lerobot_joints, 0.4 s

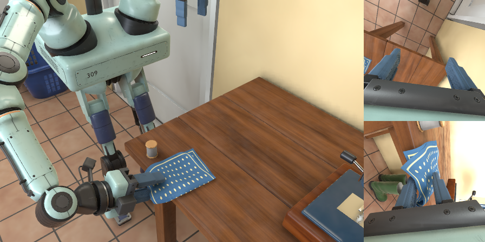R joints 41 79 37 51 10 72 -31, 502 -177 8, 7 93 -36, 2 36 93, 34. L joints -41 -10 -22 138 -29 58 51, 216 166 236, 0 0 -100, -26 97 0, 91. Torso joints 336. Camera 906 -421 591, -60 48 -64, 62 78 0
{"right_j1.pos": 40.8, "right_j2.pos": 79.0, "right_j3.pos": 37.0, "right_j4.pos": 51.1, "right_j5.pos": 10.5, "right_j6.pos": 72.1, "right_j7.pos": -31.2, "right_grip.pos": 36, "left_j1.pos": -41.2, "left_j2.pos": -10.3, "left_j3.pos": -22.0, "left_j4.pos": 138.3, "left_j5.pos": -29.1, "left_j6.pos": 57.5, "left_j7.pos": 51.0, "left_grip.pos": 97, "t1.pos": 336.5}

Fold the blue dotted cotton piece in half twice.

{"right_j1.pos": 36.8, "right_j2.pos": 69.3, "right_j3.pos": 30.6, "right_j4.pos": 57.6, "right_j5.pos": 4.1, "right_j6.pos": 65.9, "right_j7.pos": -25.8, "right_grip.pos": 60, "left_j1.pos": -41.2, "left_j2.pos": -10.3, "left_j3.pos": -22.0, "left_j4.pos": 138.4, "left_j5.pos": -29.1, "left_j6.pos": 57.5, "left_j7.pos": 51.0, "left_grip.pos": 97, "t1.pos": 336.5}
